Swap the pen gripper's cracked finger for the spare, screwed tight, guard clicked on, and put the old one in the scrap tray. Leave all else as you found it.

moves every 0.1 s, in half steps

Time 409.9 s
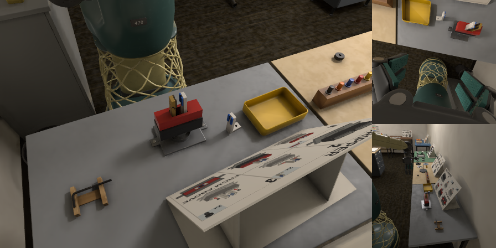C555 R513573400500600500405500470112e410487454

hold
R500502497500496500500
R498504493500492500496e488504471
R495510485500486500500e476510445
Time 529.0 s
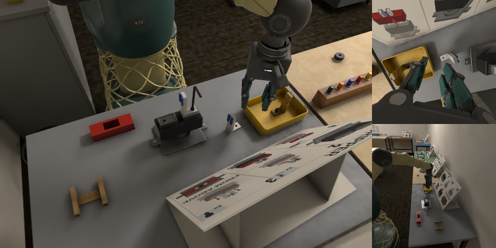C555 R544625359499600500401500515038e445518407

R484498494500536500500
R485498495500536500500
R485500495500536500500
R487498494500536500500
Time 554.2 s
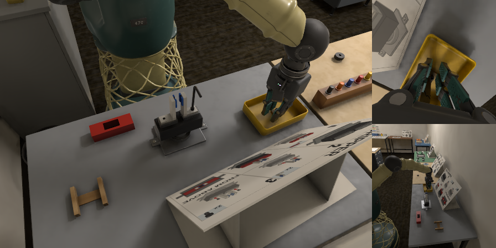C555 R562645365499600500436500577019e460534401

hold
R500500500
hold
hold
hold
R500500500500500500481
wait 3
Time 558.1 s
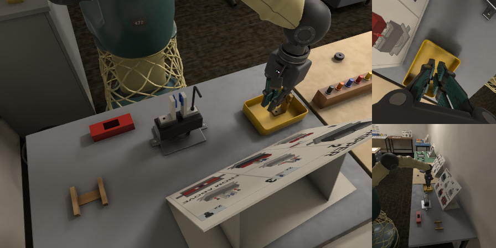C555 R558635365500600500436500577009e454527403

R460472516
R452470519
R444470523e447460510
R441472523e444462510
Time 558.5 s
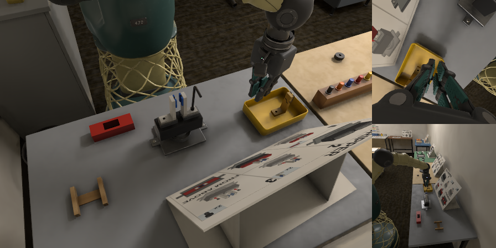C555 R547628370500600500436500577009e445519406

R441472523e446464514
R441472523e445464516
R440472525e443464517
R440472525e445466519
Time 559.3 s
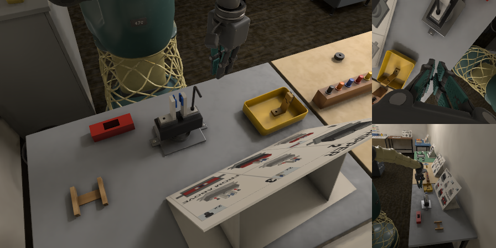C555 R521617379500600500436500577009e420505413

R434490491e443486502
R432496481e443492496
R431500473e441494495
R429502469e443498493
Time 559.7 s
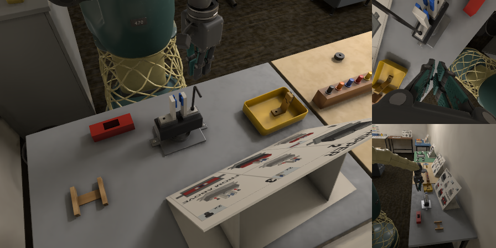C555 R508616376500600500436500577009e407503413

R429502469e443498493
R430502472e443500496
R430502472e443500496
R431500470e443502499
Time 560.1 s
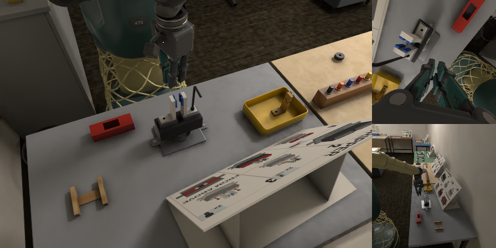C555 R491617368500600500436500577009e394503412

R434500470e446502499
R442502469e454504495
R453502468e465506491
R469504466e479510490
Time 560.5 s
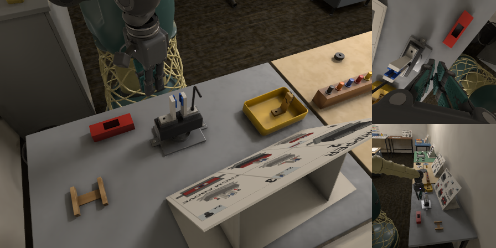C555 R478617362500600500436500577009e383504410

R484502463e492512485
R500502460e506512481
R511502457e514512478
R515504458e519514477
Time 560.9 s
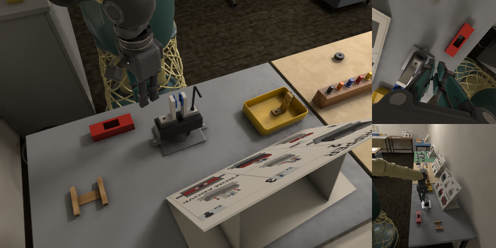C555 R477617353499600500436499577009e383507406

R514504459e518514479
R513504464e517512480
R513506469e516512482
R513508479
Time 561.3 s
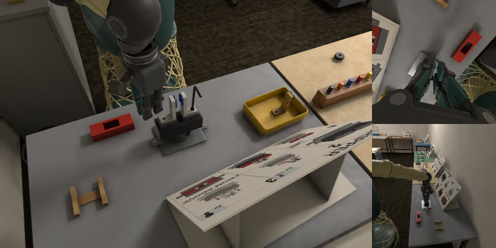C555 R480619345499600500436499577009e387510402

R512510486
R510510495
R508512499
R507512504
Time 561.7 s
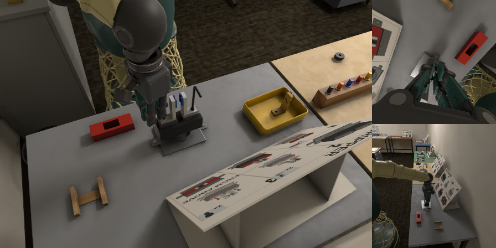C555 R482621343499600500436500577009e390511400

R506510505
R505506504
R504504501
hold
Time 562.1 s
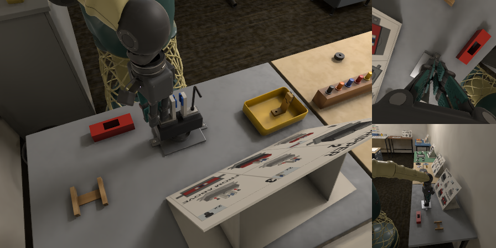C555 R483623344499600500436500577009e391511399

hold
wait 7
R500502500
hold
R502502501
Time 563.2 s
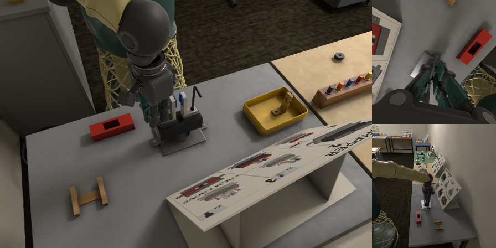C555 R483623344499600500436500577009e391511399

R502502501
hold
R500502500
R500504500
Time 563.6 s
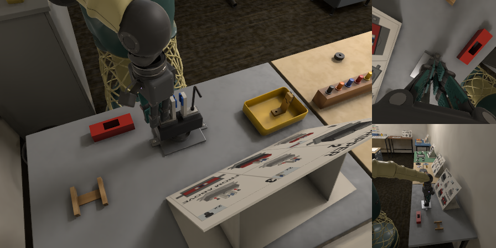C555 R483624344499600500436500577009e392511399

hold
hold
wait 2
R500502500
R502504501
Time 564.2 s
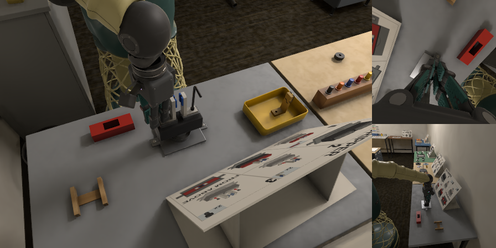C555 R483624344499600500436500577009e392511399

R502504501
R500504500
R499504502
hold
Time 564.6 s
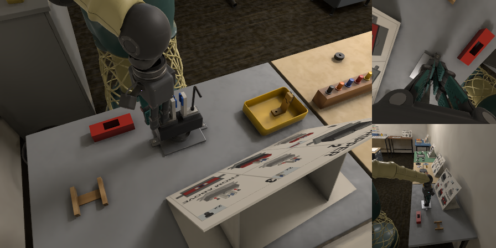C555 R483625344500600500436500577009e392512399

hold
R500500503
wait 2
R500500503500500500515
R500500503500500500514
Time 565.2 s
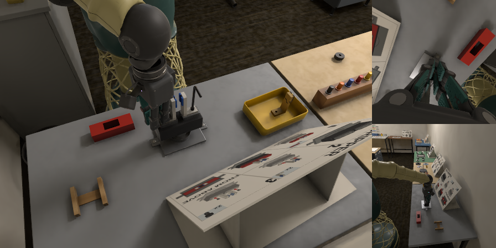C555 R483625344500600500436500577015e392511399

hold
hold
R501498498
R500494500
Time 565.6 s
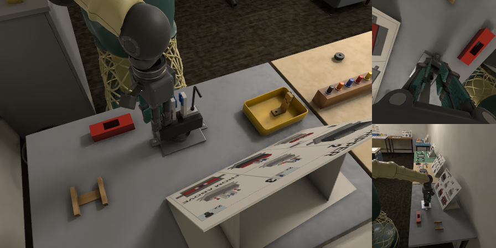C555 R483625344500600500436500577023e392511399

R500490500e491502498
R500488500
R500486500
R500482500
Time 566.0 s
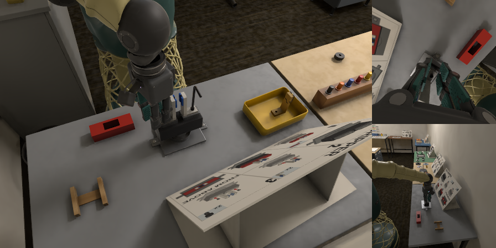C555 R483622344500600500436500577023e391511399

R502484501
R500492500
R500498500
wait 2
R500496500500498500500
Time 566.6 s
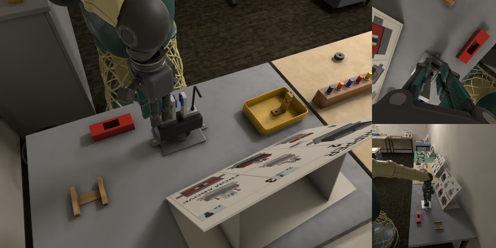C555 R483621344500600500436500577023e391511400

R498492499500496500500
R497484500500494500500
R497480500500490500500
R497476497500488500500
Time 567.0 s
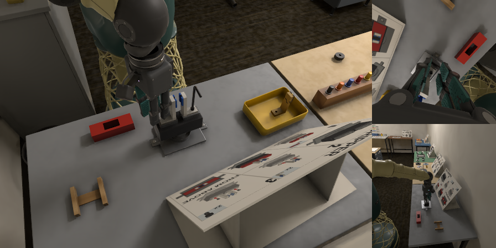C555 R482618344500600500432500574023e389510400

R495472496500486500500
R496472499500482500500e480504496
R497474500500480500500e480506493
R498478499500476500500e482508493
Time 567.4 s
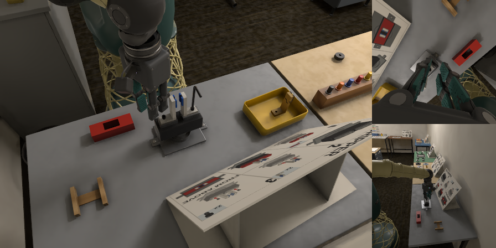C555 R482613343500600500425500566023e385511400

R502480501500472500500e484508491
R502484504500468500500e483510489
R503486503500466500503e485512487
R503488503500464500500e488514487
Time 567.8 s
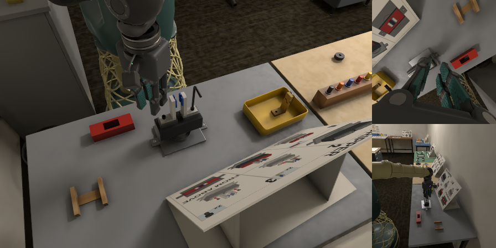C555 R482608343500600500411500545024e381513398

R503486503502464501500e488514487
R505486504500464500500e489514485
R505488504500464500500e489512485
R503488503500464500500e488512487
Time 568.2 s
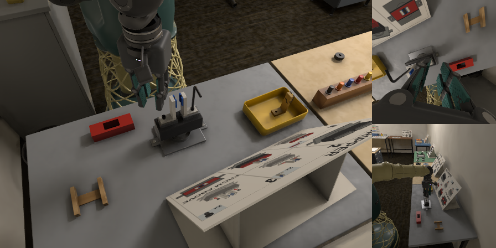C555 R482606344500600500402500519026e379516395

R504486501500464500500e488514487
R503488503500466500503e490514487
R505488504500466500500e492512488
R505488504500464500500e492512488
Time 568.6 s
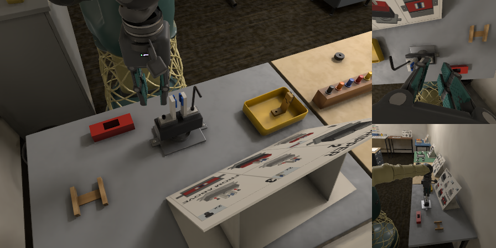C555 R483603344500600500400500493029e376519392

R505486504500464500500e492514488
R503486503500464500500
R503488503500464500500
R504488501500464500500
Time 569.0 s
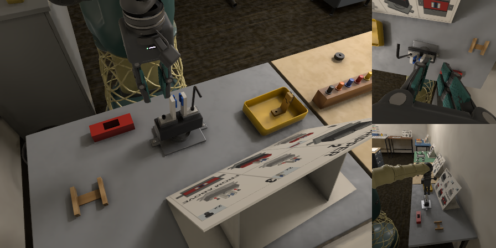C555 R484600345500600499406500466029e374521390

R506486502500464500503
R505488504500464500500e496516486
R506492505500464500500e496518483
R506494502502464501500e497516485
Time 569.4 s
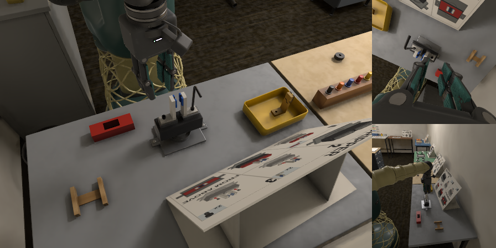C555 R485598345500600499417500444032e373524388

R507494504500464500500
R509498505500464500500
R509500505500464500500
R509500505500464500500e500518484
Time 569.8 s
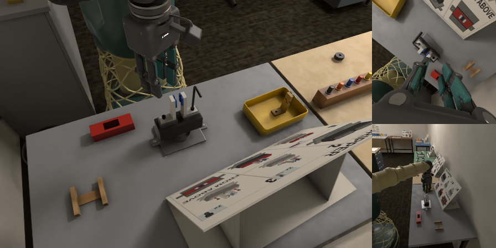C555 R486597346500600500438500422032e373527385

R509500505500464500500e499518483
R509500505500464500500e502516486
R507500504500464500500e503514487
R509500505500464500500e503514487
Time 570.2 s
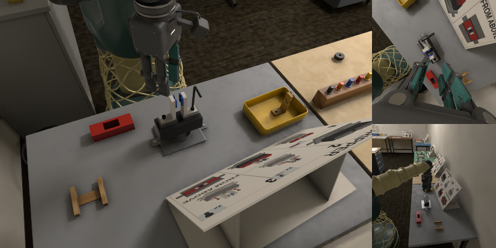C555 R488597347500600500461500408032e373530382

R509500505500464500500e503514487
R510500503500464500500e503516487
R509500502500464500500
R507500504500464500500
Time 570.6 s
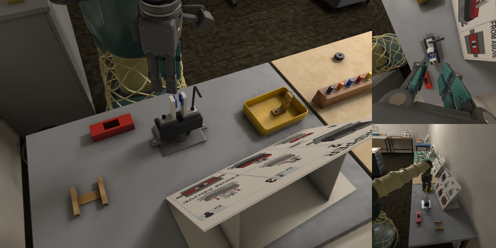C555 R490597348500600500488500401032e374533379

R507500504500464500500
R510500503500464500500
R510500503500462500500e505518485
R509500505500462500500e503520484
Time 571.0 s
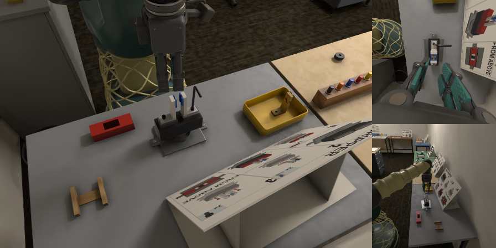C555 R492597348500600500516500401032e375536377

R507500504500464500500e503516487
R509498505500464500500e506514490
R510500506500464500500
R510502503500464500500
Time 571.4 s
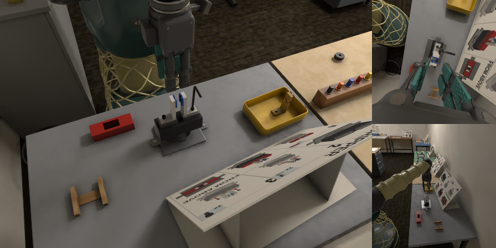C555 R494597349500600500542500409032e376539374

R507500504500464500500
R509498505500464500500
R509500505500464500500e506518487
R510502503500464500500
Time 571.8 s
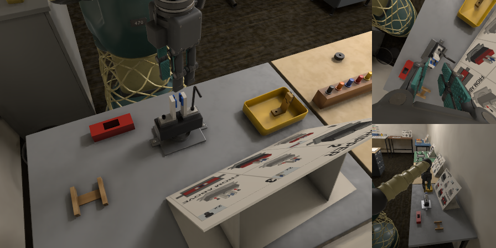C555 R496597350500600500565500424032e377542372

R509502502500464500500
R509498505500464500500
R509498508500464500500
R509500505500464500500e508518488
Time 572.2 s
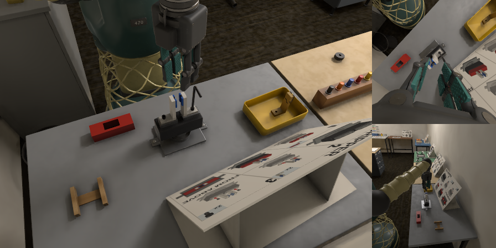C555 R497597351500600500584500445032e379544371

R509500505500464500500
R507500504500464500500
R507500504500466500500
R506500502500478500500
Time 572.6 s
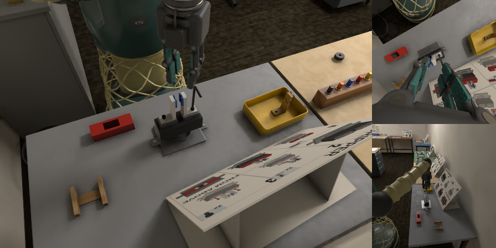C555 R499597351500600500594500466032e380547369

hold
hold
hold
R503500503502486501500
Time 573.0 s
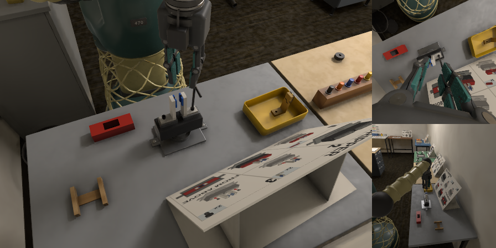C555 R499597351500600500596500473032e381548368

R507500504503470500500e508518488
R510502503503464500500e509522487
R509504502503464500500e510520488
R507502504504464501500
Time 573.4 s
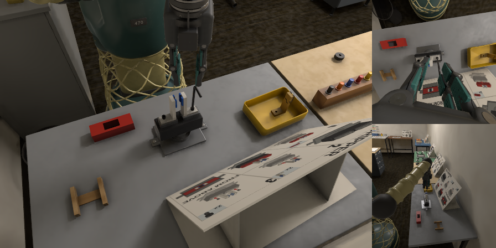C555 R501597352500600502600500500032e382551366

R507504504506464500500
R509504505506466500500
R507504504506466500500
R507502504506470500500e512520489
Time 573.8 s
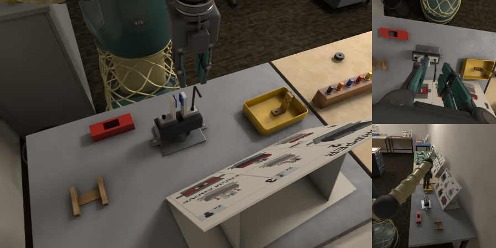C555 R503598353499600507597499526032e385554364

R507504504504476501500
R506502502504482501500
R503500503503486500500
hold
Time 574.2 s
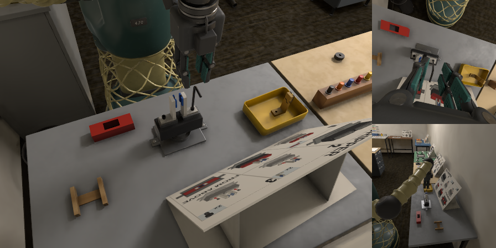C555 R504598353498600509593499538032e387557363

R500500500500498500500
hold
hold
hold
hold
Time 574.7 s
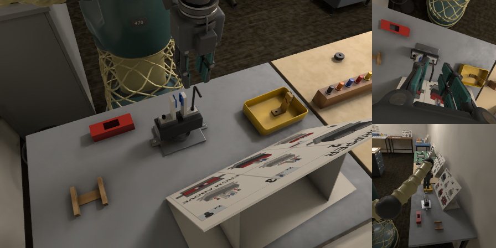C555 R504598353498600509592499538032e387557363

R502506501500500500497
R500510503500500500493
R500516503
R500520503500500500495
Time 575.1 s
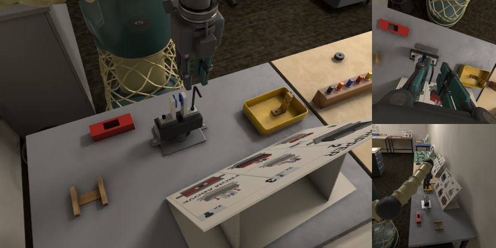C555 R504601354498600509592499538022e387558363

R500522503
R500520503e498514493
R500516503
R502512501
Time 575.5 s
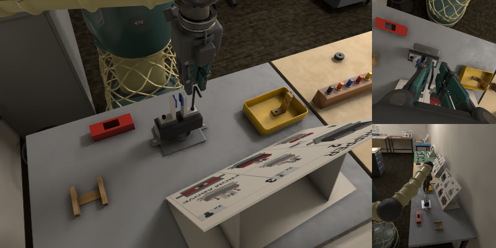C555 R504605354498600509592499538020e386560361

R502506501
R502502501500500500497
hold
hold
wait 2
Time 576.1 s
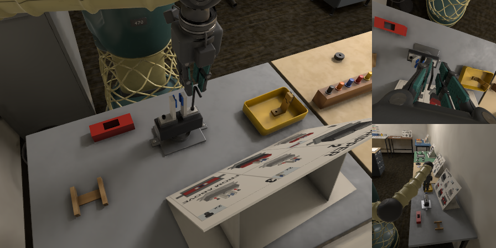C555 R504606354498600509592499538020e386560361

hold
R499500502500500500483
hold
hold
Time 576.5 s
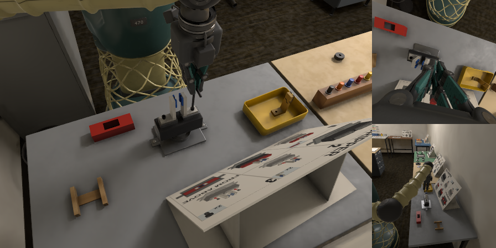C555 R504606354498600509592499538004e386560361

hold
hold
R500500503497500500500
R499500504493500499500
R499500507491500498500
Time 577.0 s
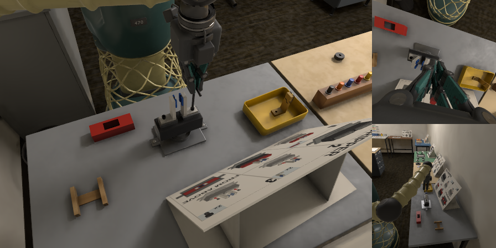C555 R504606355498600506592499538004e385559362

R499500507493500496500
R499500507493500496500
R498498506494500498500
R499498504
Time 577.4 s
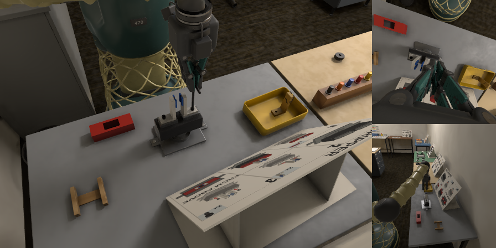C555 R503606356500600500592500539004e383558363

hold
R500496500
R500492500
R500490503
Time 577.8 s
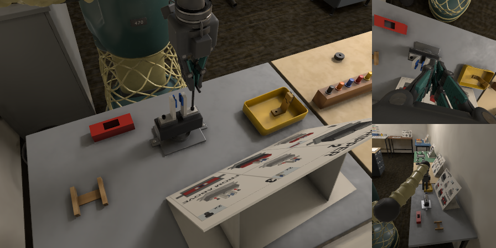C555 R503605356500600501592499539004e383557363

R500490503
R500490500
R501488498
R500492500
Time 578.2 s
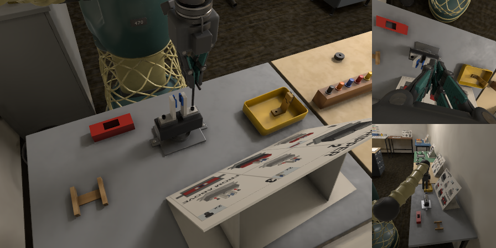C555 R503603356500600501592499538004e384556363

hold
hold
hold
R503498497
R502496494500496500500
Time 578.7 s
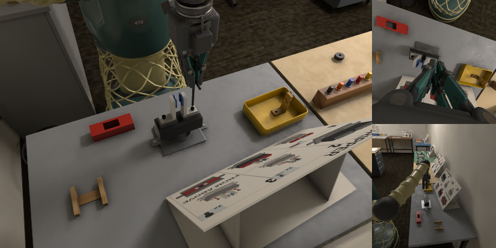C555 R503602356500600501592500539004e384556363

R503496490498494499500e503508497
R505494485498494499500e504508495
R504492480498492499500e505506497
R503492479498490499500
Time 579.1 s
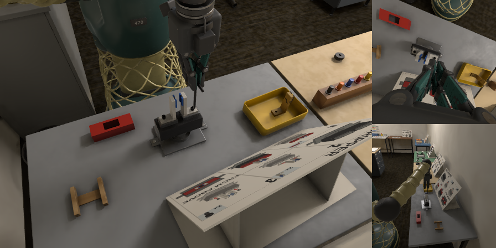C555 R504601352501600500590499544004e384557363

R500494479498488499500
R494494479500488500500
R489494482500486500500
R483496486498484499500
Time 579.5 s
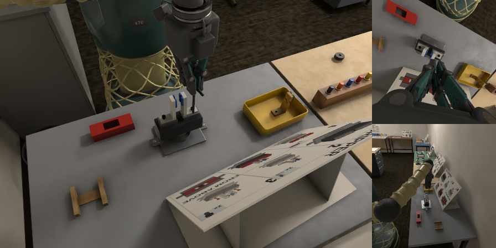C555 R502600348502600500585499553004e383558362

R476496485498482499500
R472498487500482500500e477514496
R471500488502482501500e477514496
R469500487499482502500e476512498
